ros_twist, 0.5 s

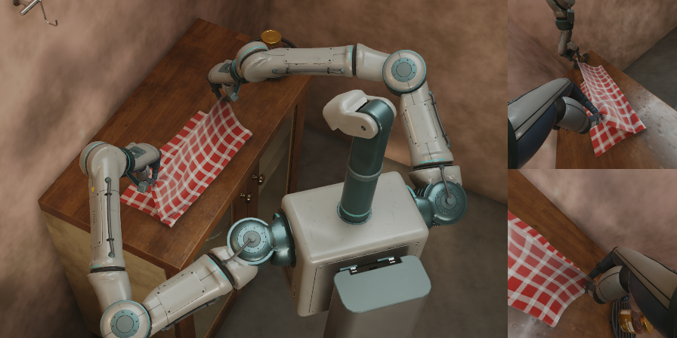R 577 137 1031, 9 -11 -99, 77 63 0, 0, tips 17 42 121, 21 56 121, 5 30 75, -8 26 70, -18 29 63. L 365 364 1034, 6 -6 -100, -70 71 -9, 0, tips 15 -40 123, 17 -54 121, 7 -33 71, -8 -29 64, -17 -31 56. Camera -656 421 2358, 59 -18 -79, -27 -96 1

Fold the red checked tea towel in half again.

right_twist: {linear: {x: 0.027, y: 0.025, z: -0.037}, angular: {x: 0.00, y: 0.00, z: 0.00}}
right_gripper: {position: 0.000}
right_thumb: {thumb_x: 0.000, thumb_y: 0.000, thumb_z: 0.000}
right_index: {index_x: 0.000, index_y: 0.000, index_z: 0.000}
right_middle: {middle_x: 0.000, middle_y: 0.000, middle_z: 0.000}
right_ring: {ring_x: 0.000, ring_y: 0.000, ring_z: 0.000}
right_little: {little_x: 0.000, little_y: 0.000, little_z: 0.000}
left_twist: {linear: {x: 0.031, y: 0.029, z: -0.042}, angular: {x: 0.00, y: 0.00, z: 0.00}}
left_gripper: {position: 0.000}
left_thumb: {thumb_x: 0.000, thumb_y: 0.000, thumb_z: 0.000}
left_index: {index_x: 0.000, index_y: 0.000, index_z: 0.000}
left_middle: {middle_x: 0.000, middle_y: 0.000, middle_z: 0.000}
left_ring: {ring_x: 0.000, ring_y: 0.000, ring_z: 0.000}
left_little: {little_x: 0.000, little_y: 0.000, little_z: 0.000}
